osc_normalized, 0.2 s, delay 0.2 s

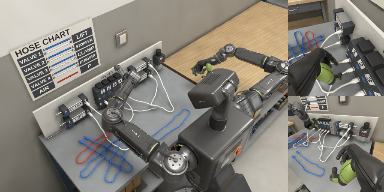R 365 -340 182, -18 65 -74, 96 26 0, 14, tips 17 26 106, 17 67 108, 6 44 74, -10 40 66, -21 39 60. L 620 72 125, 50 -22 -84, 1 -97 26, 14, tips 15 -25 124, 16 -65 125, 6 -44 74, -10 -41 66, -21 -39 59. Base. Camera -284 616 1147, 55 -46 -70, -67 -74 -4

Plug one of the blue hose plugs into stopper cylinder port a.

[0.000, 0.000, 0.000, 0.000, 0.000, 0.000, 0.71, 0.000, 0.000, 0.000, 0.000, 0.000, 0.000, 0.000, 0.000, 0.000, 0.000, 0.000, 0.000, 0.000, 0.000, 0.000, 0.092, -0.018, -0.080, 0.000, 0.000, 0.000, 0.70, 0.000, 0.000, 0.000, 0.000, 0.000, 0.000, 0.000, 0.000, 0.000, 0.000, 0.000, 0.000, 0.000, 0.000, 0.000, 0.000, 0.000, 0.000]
